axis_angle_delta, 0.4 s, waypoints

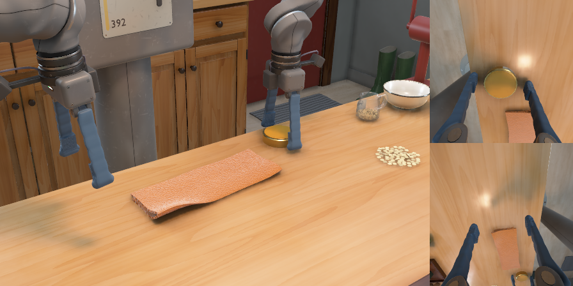R 402 -293 136, 0 8 -100, -100 3 0, 112. L 360 203 21, -1 0 -100, 96 -29 -1, 112. Camera 1115 -589 548, -70 55 -46, 62 78 -1

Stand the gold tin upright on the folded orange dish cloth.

right position: 0.0 0.0 0.0
left position: 0.0 0.0 0.1; rotation: -0.23 -0.97 -0.04 0.3; gripper: 7.1
